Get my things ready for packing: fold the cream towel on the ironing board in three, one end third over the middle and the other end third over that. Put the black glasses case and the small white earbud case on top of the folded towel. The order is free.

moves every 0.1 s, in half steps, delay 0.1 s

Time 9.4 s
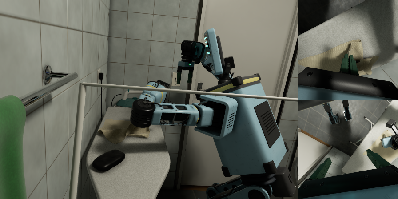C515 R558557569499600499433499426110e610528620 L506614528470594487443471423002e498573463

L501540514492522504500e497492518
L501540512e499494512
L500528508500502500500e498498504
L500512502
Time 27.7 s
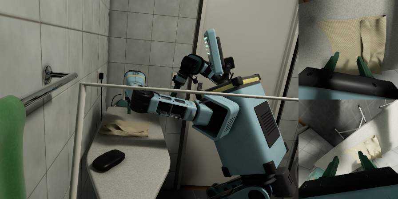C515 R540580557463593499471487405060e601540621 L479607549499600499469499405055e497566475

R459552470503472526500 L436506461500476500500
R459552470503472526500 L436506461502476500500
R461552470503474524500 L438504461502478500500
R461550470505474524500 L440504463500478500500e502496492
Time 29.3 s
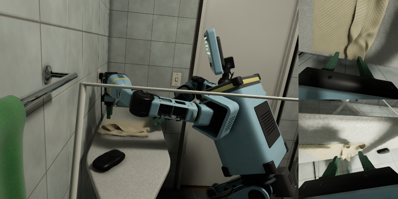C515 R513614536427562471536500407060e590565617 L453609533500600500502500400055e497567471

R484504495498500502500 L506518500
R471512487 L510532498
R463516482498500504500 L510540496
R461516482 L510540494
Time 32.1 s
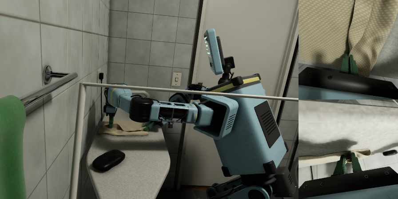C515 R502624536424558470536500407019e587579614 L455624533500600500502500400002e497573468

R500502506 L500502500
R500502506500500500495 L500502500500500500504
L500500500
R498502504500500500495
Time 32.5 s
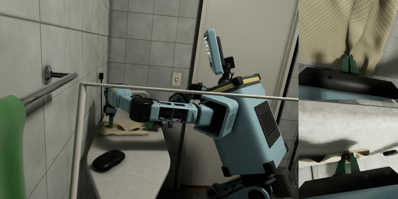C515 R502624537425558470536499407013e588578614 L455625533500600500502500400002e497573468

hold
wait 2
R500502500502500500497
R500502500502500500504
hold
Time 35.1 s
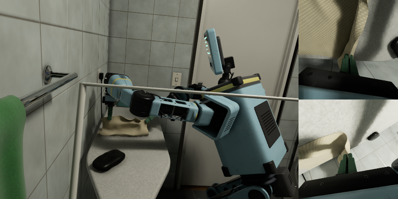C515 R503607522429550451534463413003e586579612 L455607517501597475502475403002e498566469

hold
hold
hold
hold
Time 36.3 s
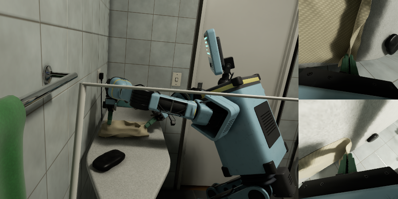C515 R503616522430550450533461414003e587586612 L455618520502589454502454411002e497563482

R502526510506498500500 L499526522494500500500
R500524510506498502500 L499526522494500500500
R500522510506500500500 L499524520494502500500
R502512506504500500500 L499514512
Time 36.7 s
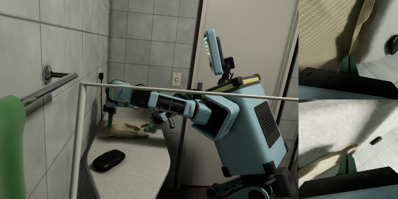C515 R503622524429552452534465413003e587588613 L455623525502587450502450413002e497565489

R502502502
hold
hold
hold
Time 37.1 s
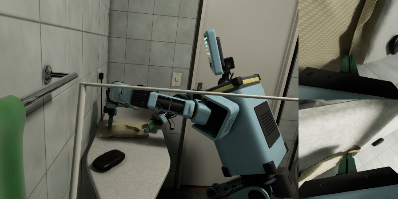C515 R503622525429552452534466412003e587588613 L455624526501587450501450413002e496565490

R502498500500500500540 L500498502500500502538
R502498500500500500540 L500496504
R500496502500500498535 L498494504
R498496504 L498496504
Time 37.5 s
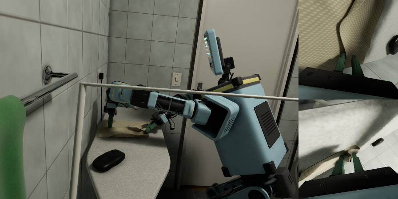C515 R504622525430553452534466412039e587587613 L455623526501587450502450413035e497565490

R498496504 L500498504
L502498504
R500498502
R500498500 L500498502
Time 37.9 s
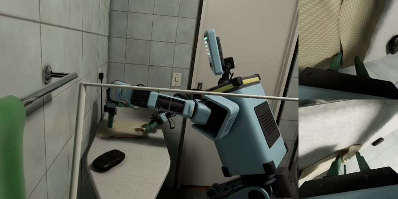C515 R503621525430553452534466412046e588587613 L455623527501587450502450413040e497565491

hold
hold
hold
R496500510508500504500 L500494504504500500500
R495502518518500507500 L500488508508500500500
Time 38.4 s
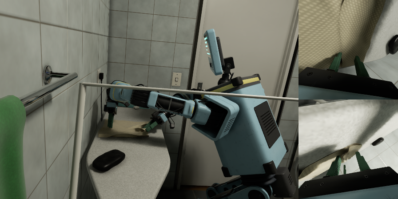C515 R503621526430553453534466412046e587586613 L455622527501587450502450413040e497565491

R493502526524500507500 L502482510510500500500
R491500530528498509500 L503478512510500500500
R491500532524498507500 L503476512512500499500
R495500530518500505500 L505476512514500499500
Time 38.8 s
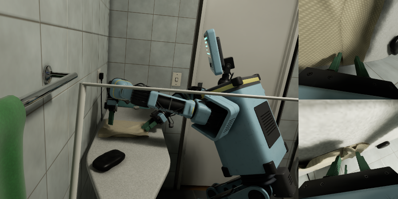C515 R502621532426557463536487408046e587580614 L455617530501591458501458409040e497563489

R497502532514500503500 L507476514514500501500
R500502536512500501500 L509478514514500501500
R500498538510500502500 L509480512516498499500
R502496536510500502500 L511478512518498499500
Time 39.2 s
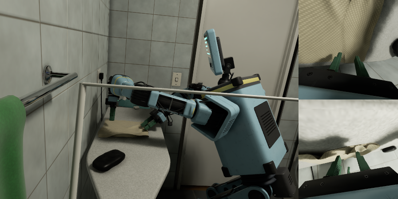C515 R501621539425558469536496407046e589576617 L457613533501595467502467405040e497561484

R508490536 L511478512518500501500e503488474
R516478533504500498500 L511480512516500501500e503488478
R529468527502500494500 L511482512514500499500
R541462516502500492500 L508486510512500499500
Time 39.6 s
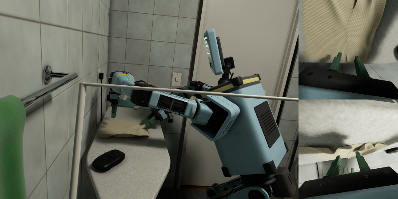C515 R505617547426561471536500407046e592571623 L459608536501598481502481402040e498559479

R542464510504500492500 L506490506510500500500
R536470506504500494500 L504492504506500500500
R520482505
hold
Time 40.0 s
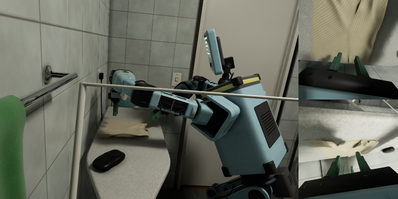C515 R513610549429564472536500407046e596564626 L460606536500599486502486401040e498559477

L500500500
hold
R504498502500502498500 L500500500502500500511
R521488513502504494500 L500500500
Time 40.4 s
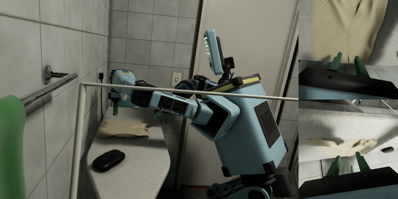C515 R513610549429564472536500407046e596563626 L460606537500599486502486401040e498559477

R541474526503506488500 L504500502500502500500
R560460539503510480500e537442526 L521500517500510500500
R574454547505512476500e545436528 L541500532502518500500
R582450552507512474500e553436530 L562500547504526500500
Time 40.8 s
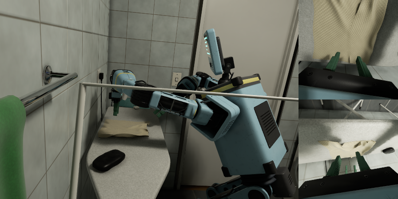C515 R523604555435573478530498405046e603553631 L463606539500599487497487401051e498559478

R584448552507514472500 L577500557504532498500
R584446552507514472500 L583502562504534498500
R584446552507514472500 L583504562506536498500e501490528
R582448552505514472500 L583502562506536498500
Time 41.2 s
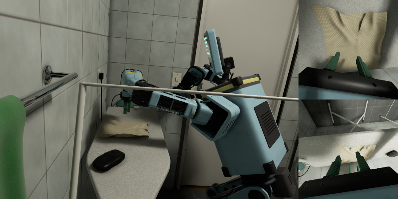C515 R541592567449585487520498402046e615541637 L480607552498599490473490404051e498558483

R584446552505514472500 L585500562506536498500
R582448550507512474500e557464515 L585502564506536498500
R578450547507512476500e547476514 L581504562504534498500
R564458537505510480500e527498515 L570508553504532498500
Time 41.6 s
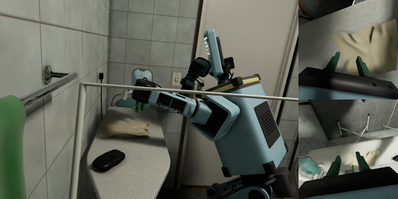C515 R559581578465594495510499401046e627535641 L498607565497600495448494415051e499556493

R545470528503508484500 L556514542504528498500
R521486515502504490500 L535526526504516498500
L517536511
R500500500 L506526504
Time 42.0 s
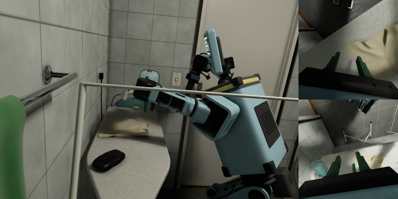C515 R568575583474597498506500400046e630535642 L509612573498600498435497424051e499559498

hold
hold
L500500500
L498500496500500500479
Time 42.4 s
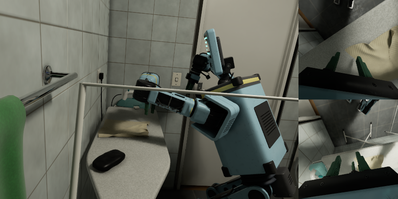C515 R568575583474597498506500400046e630535642 L509614574498600498435497424051e499559499

L497500476500494500500
L496500450500486500500e494498448
L495500426502480498500e495496426
L496500414502478498500
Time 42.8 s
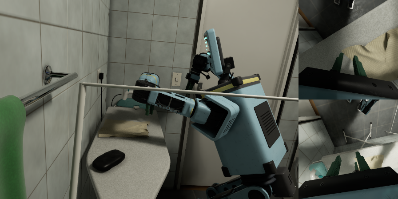C515 R568575583474597498506500400046e630535642 L509614564498600498442498419030e498559488

L496500408502476498500
L494500408500476498500
L494500408500476498500
L494502412502476500500
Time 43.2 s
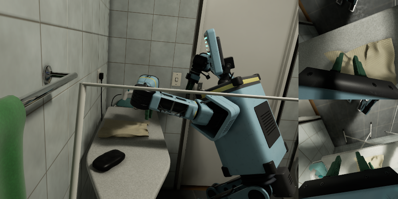C515 R568575583474597498506500400046e630535642 L508614546500600499456499410030e499562467

L495514428502480500500
L498528450500486498500
L499540474
L500542492e502510494
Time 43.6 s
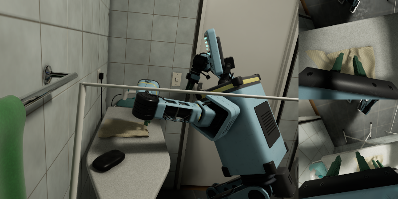C515 R568575583474597498506500400046e630535642 L507619532500600501468501405030e502567455

L500536500e500502498
L500528500e498508502
L500516500e500504500
hold
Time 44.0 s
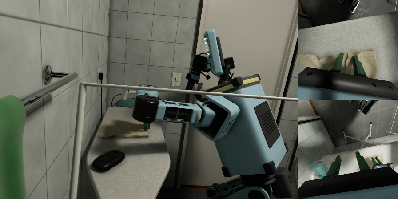C515 R568575583474597499506500400046e630535642 L507625532500600500468500405030e502568454

hold
hold
hold
L500502500500500500494
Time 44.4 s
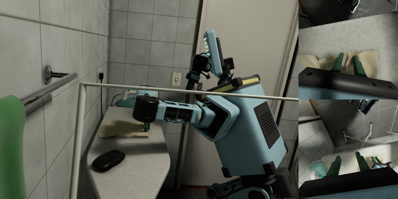C515 R568575583474597498506500400046e629536642 L507625532500600500468500405030e502568454

hold
L500500500500500500494
hold
L500500500500500500494
